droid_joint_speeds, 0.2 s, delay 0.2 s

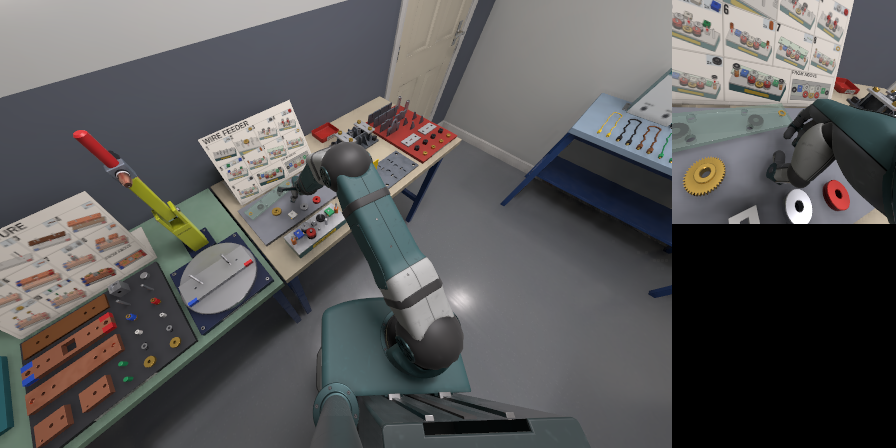R joints -28 57 87 -6 33, 651 345 45, -1 36 -93, 100 3 0, 13, tips 17 27 107, 17 67 108, 6 43 74. Torso joints 716. Base. Head -2 57. Camera 10 171 804, 54 -1 -84, -3 -100 0

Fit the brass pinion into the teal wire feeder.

[-0.24, 0.00, 0.20, -0.33, 0.33, 0.86, 0.000, 0.000, 0.000, 0.000, 0.000, 0.000, 0.000, 0.000, 0.000, 0.000, 0.000, 0.000, 0.00, 0.00, 0.00]
